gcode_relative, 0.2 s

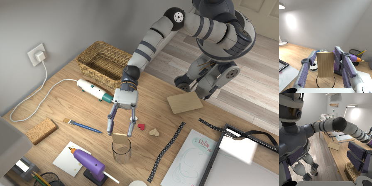R 336 -55 361, -46 82 -34, 87 49 1, 120. L 585 513 200, 34 93 -14, 94 -34 -1, 54. Camera 612 880 858, -15 -60 -78, -98 21 2

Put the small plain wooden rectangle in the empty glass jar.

T2 G91 G1 X-0.9 Y-0.1 Z-19.4 A0.0 B0.0 C0.0 S44.3
